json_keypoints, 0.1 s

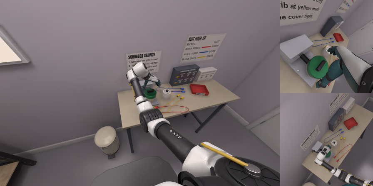R 611 -263 171, 0 0 -100, 26 -97 0, 96, tips 15 -18 120, 21 112 121, 4 112 122, -13 113 118, -27 105 102. Base. Camera 78 -25 659, 69 -19 -69, -27 -96 0
{"arm": {"points": [611.5, -263.3, 291.0, 596.3, -207.0, 171.2, 626.0, -319.1, 170.8], "thumb": [14.9, -18.4, 119.8], "index": [20.9, 112.1, 120.6], "middle": [4.1, 112.2, 122.2], "ring": [-12.6, 113.1, 118.1], "little": [-26.8, 104.6, 101.9]}, "base": [0.0, 0.0, 0.000]}

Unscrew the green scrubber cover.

{"arm": {"points": [610.1, -265.9, 259.1, 594.5, -209.5, 139.3, 625.1, -321.4, 138.9], "thumb": [14.6, -18.2, 119.8], "index": [20.9, 111.2, 120.3], "middle": [4.0, 112.3, 122.1], "ring": [-12.6, 112.4, 118.2], "little": [-27.4, 108.4, 98.8]}, "base": [0.0, 0.1, 0.000]}
